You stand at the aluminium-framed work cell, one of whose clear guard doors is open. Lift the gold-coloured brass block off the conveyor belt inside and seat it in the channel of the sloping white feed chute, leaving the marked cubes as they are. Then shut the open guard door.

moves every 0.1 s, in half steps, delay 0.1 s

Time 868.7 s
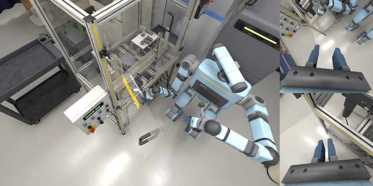C562 R513814405437578495492500600006e594855443 L578716324468580550593537500039e680719274

R534526480500492500500e517508542 L489508482510490502500
R555542465500488500494e543512544 L481514468516484503496
R560548462500486502500e554512540 L478516466517482505500
R559548464500488502500e547510545 L475516467519482506496
R562546462500488500500e540506546 L473516469519482506500
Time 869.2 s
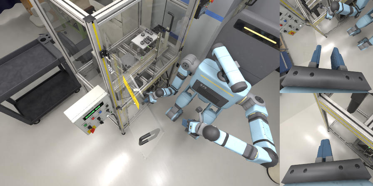C562 R524823398437577489483500599000e604858455 L573719318460573555591539516026e682726271

R562546462500486500500e532502546 L473516469517482505496
R562544462500486502500e535502541 L473516469517482505500
R562542462500488502500e530500538 L471516468518482503497
R564542463498488500500e524498537 L471516468518482503500
R563542465498486500500e527498531 L470516466517482505497
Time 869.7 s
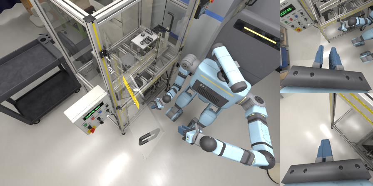C562 R542835387438576482472500596000e612858467 L566723309447561559585537537019e682733269

R563542467500486500500e517498531 L470516466519482506500
R563540467500488500500e513498531 L468516466519482506500
R563540467500488500500e522498522 L466516465517482505500
R565540467500488502500e516498521 L465518467517482505495
R567538465498486502500e483498527 L464516465517480505500
